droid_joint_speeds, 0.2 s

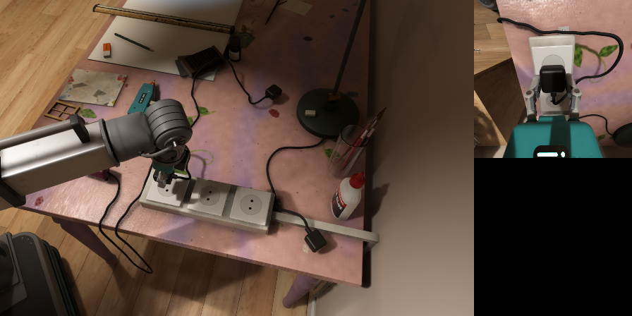R joints -81 134 134 7 -99 36, 144 710 107, -15 -14 -98, -71 71 0, 35. Torso joints 558. Camera 538 642 761, -45 29 -85, 53 85 1

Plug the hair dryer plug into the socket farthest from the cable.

[0.00, 0.000, 0.000, 0.00, 0.00, 0.00, 1.00, -0.086]
